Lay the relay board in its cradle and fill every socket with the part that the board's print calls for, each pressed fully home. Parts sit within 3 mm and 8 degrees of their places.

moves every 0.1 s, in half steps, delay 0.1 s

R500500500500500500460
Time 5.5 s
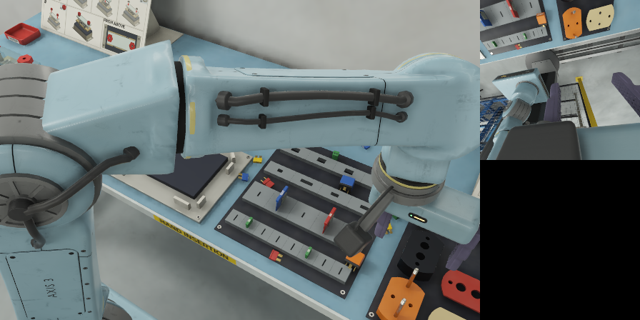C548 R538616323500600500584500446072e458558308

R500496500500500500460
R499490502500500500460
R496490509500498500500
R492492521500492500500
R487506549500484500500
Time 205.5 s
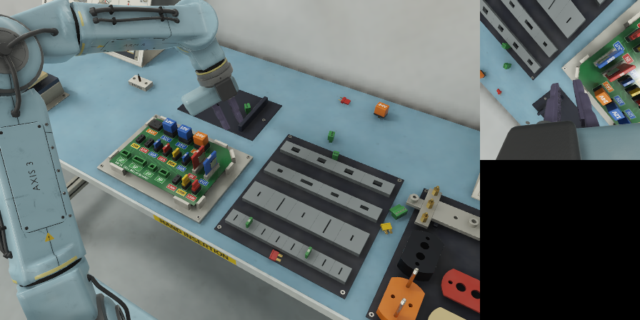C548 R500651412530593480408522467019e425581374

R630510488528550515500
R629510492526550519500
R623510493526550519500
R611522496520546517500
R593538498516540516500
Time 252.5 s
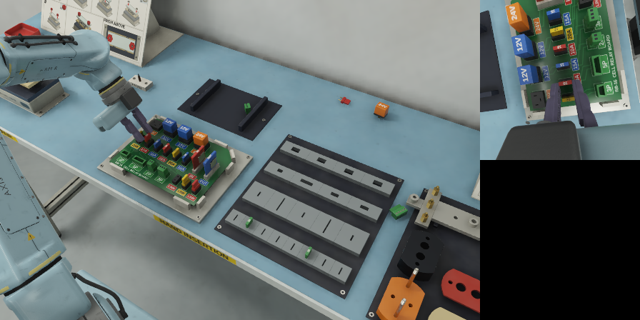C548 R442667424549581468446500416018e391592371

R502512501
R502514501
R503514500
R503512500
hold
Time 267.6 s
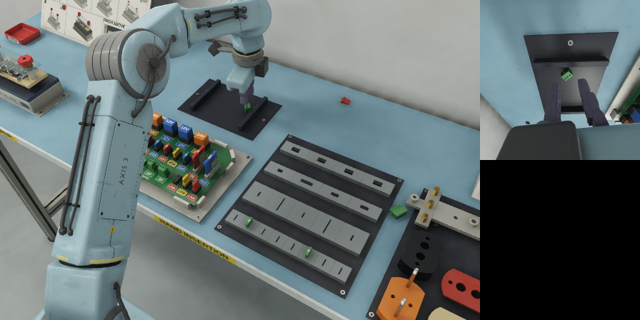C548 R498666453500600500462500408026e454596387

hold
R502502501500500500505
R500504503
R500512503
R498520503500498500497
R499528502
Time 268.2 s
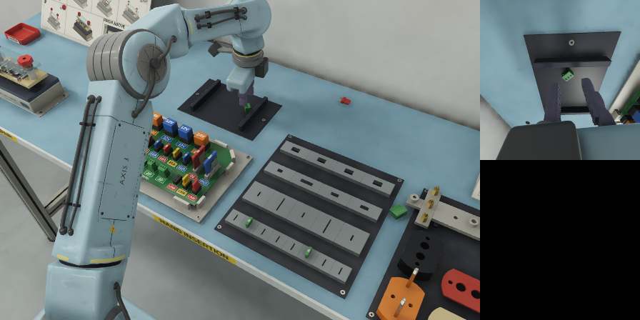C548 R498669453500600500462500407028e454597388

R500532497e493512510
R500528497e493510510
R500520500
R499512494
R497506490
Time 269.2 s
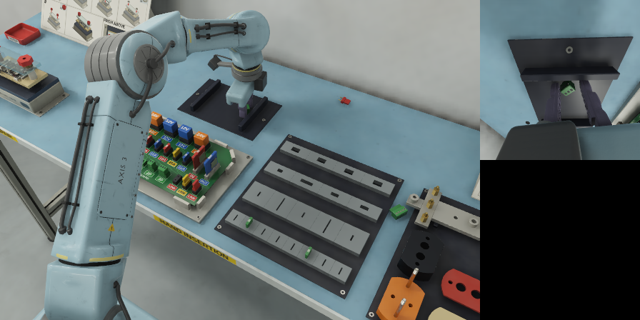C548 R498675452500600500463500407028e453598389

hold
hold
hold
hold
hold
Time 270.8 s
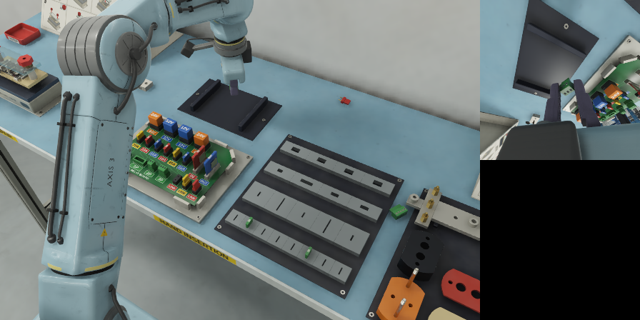C548 R487655445499600500528500404020e450581375

R440500467500398500500
R441502465499398502500
R441502465499398502500
R439500466500400500500
R441498465500400500500
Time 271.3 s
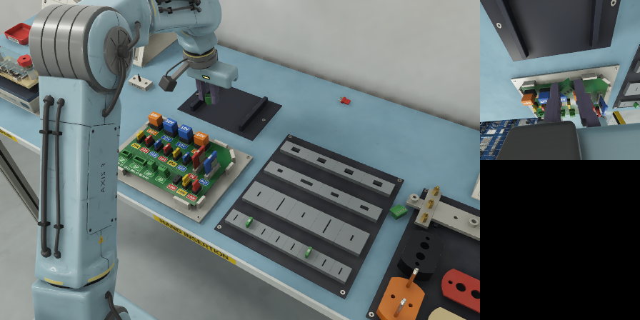C548 R471656436499600499595500469020e448572363

R444500465499400502500
R443500466499398502500
R440498467500398503500
R440498464500398503500
R443500463500398503500
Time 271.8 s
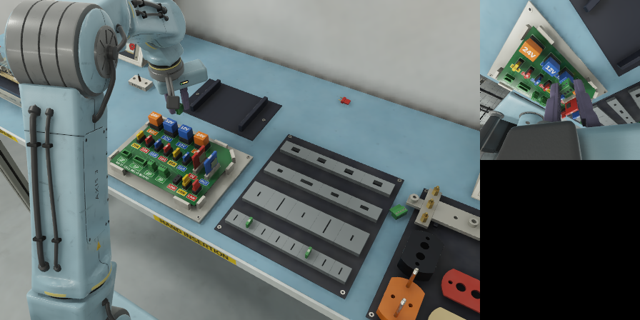C548 R453655425499600498575502566020e448567354

R443500463500398503500
R445500463499400502500
R445500463500400503500
R444504465500402503500
R451516469500412503500
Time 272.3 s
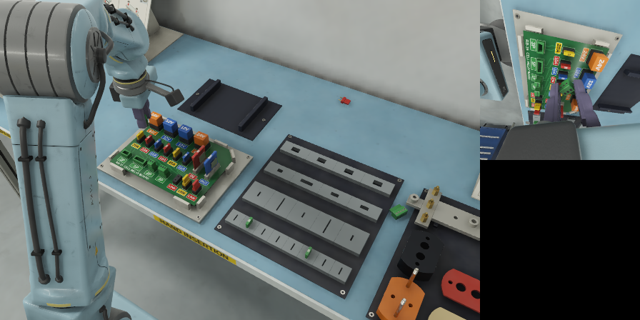C548 R440656416499600498498502600020e447563347

R459530475500428503500
R473540483499452502500
R485542487500474500500e495506514
R494532495500490500500
R500516500
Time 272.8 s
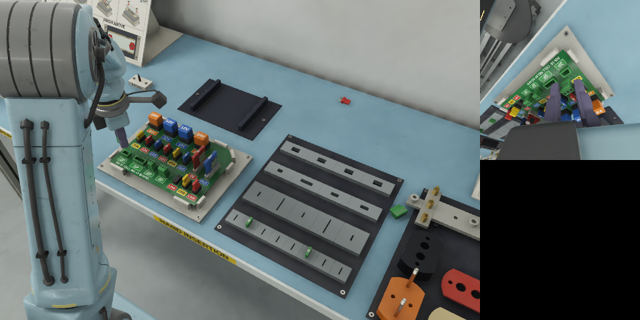C548 R432665411499600497451502587020e446564349

hold
hold
hold
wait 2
R500502500502500501500
R499508502503500500500
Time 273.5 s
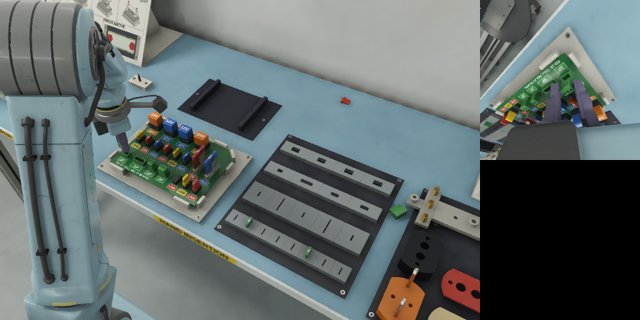C548 R432666411499600498451502587020e446564349

R497510500503500500500
R497510500
R500508500
R500506500501500498500
R501504498
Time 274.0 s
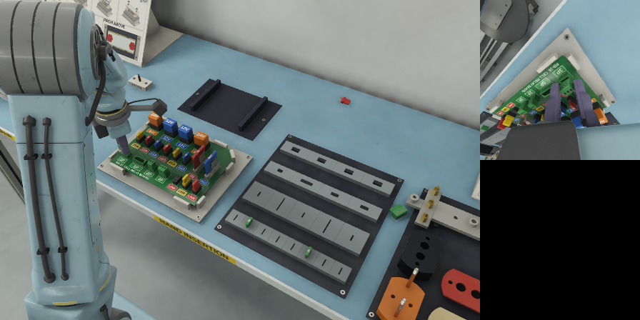C548 R431668411499600499451500587020e446565350

R500504500
R500506500
hold
R500506500
R500508500
R500510500
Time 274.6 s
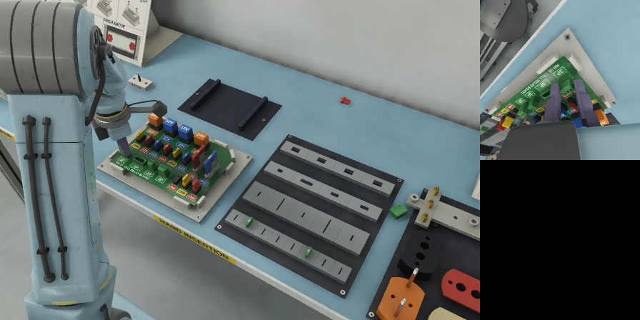C548 R432669411500600500451500587020e446565351

R498512499
R498516499
R500518497
hold
hold
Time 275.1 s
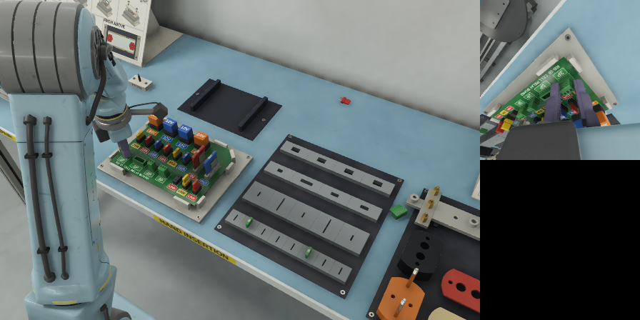C548 R432670411500600501452500587020e446565351

hold
R498506499
R498502499497500500514
R497500500497500500506
hold
hold
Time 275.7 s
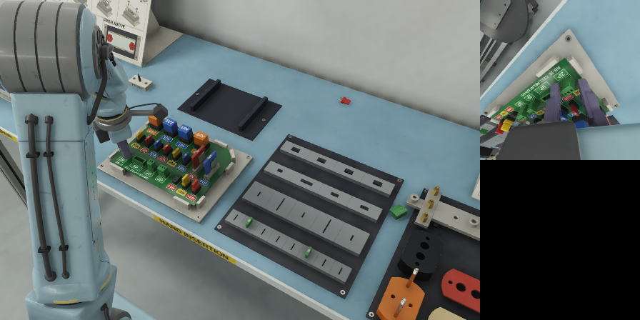C548 R431670411500600499452501588026e446566352

R500498500
R501490498
R502476497
R507448500502504501500
R517426507503510500509
R543424516504526498500
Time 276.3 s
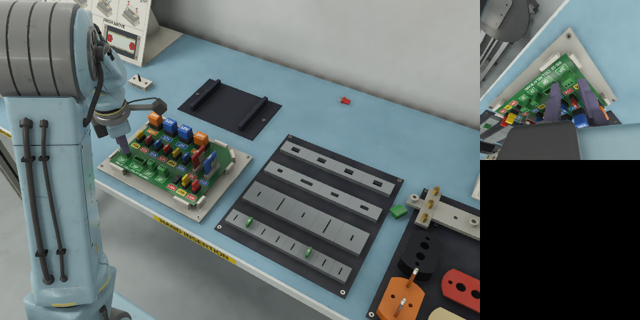C548 R433660411500600500455500589026e446562345

R571438529505544496500
R600462540507562497500
R615482546511574498500
R627498547514582498500
R631502548516584499500
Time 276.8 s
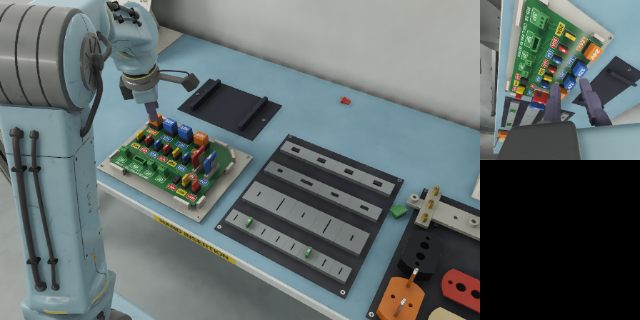C548 R460650422504600508512492599035e451563345

R633504549516584502500
R634504550518582503500
R634504550519582504500
R634504547521582505500
R633502549521584508500
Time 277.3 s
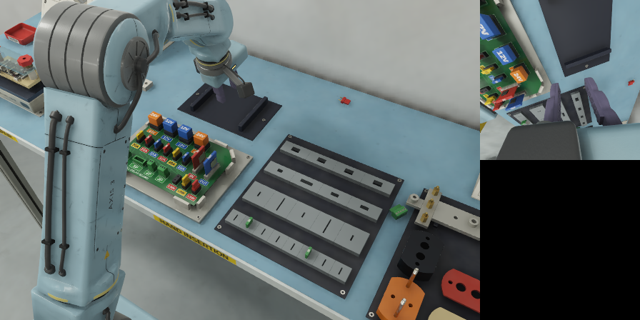C548 R492651434510598517572481566035e461570355

R629500551520582510500
R628500555522580511500
R634504560525580513500
R633512554527578514500
R627520547525574513500
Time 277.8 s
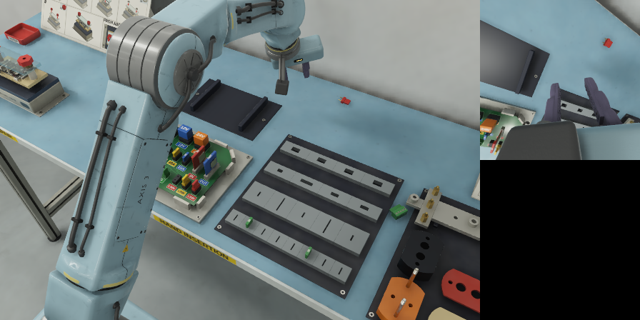C548 R527651448516595527599485494035e476586370

R609540537522564514500
R588560529518552513500
R556566518513532507500
R525560513508514503500
R510542507
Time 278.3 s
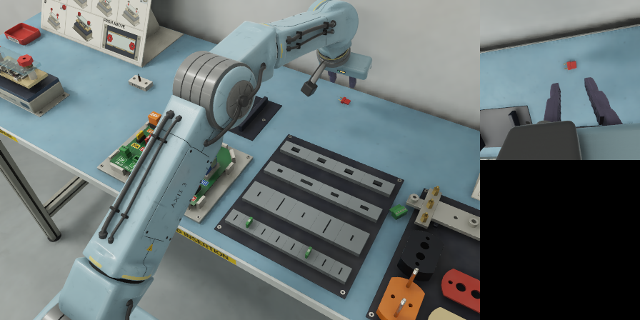C548 R550664456521592533586499449035e487604378

R505526504500502500500
R499510502
hold
hold
hold
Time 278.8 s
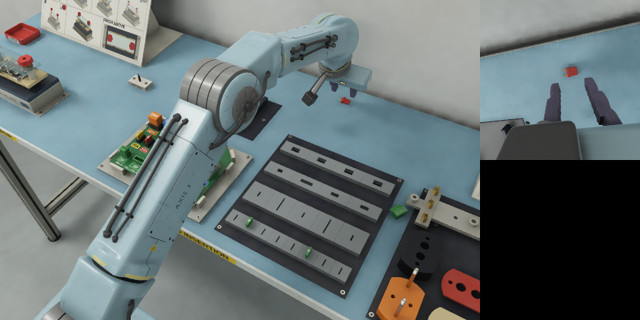C548 R551668457521592533585500447035e488606379

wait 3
R502504501
R502508501500502500500
R503516502
R505524506
R507530510
R506530512
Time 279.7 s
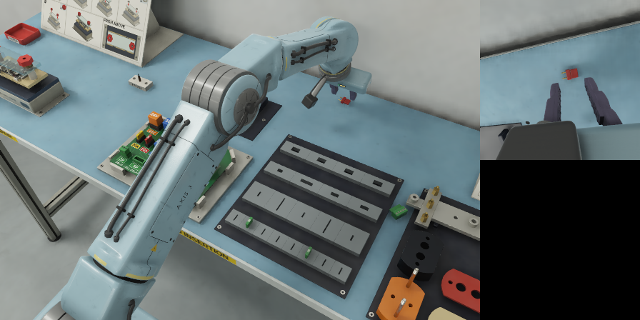C548 R552673458521592533584500446035e489609381

R504526508
R504518505
R503510502
R506506499
R504504498
